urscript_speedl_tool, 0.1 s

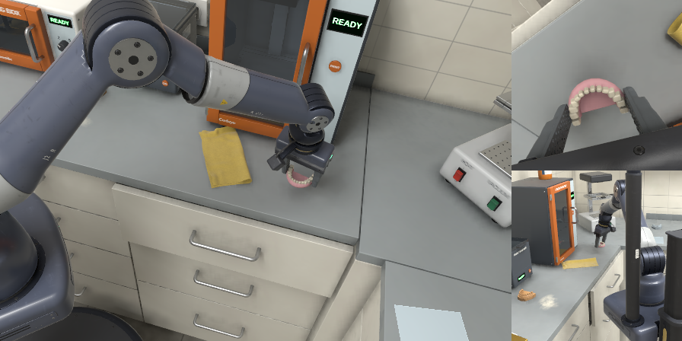R 172 640 634, 12 97 21, -88 0 48, 63. Camera 700, 8 71 70, 99 -11 0

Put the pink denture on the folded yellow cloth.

speedl(in_tool([0.059, 0.225, -0.018, 0.20, 0.07, 0.61]), a=5)
rq_move(131)
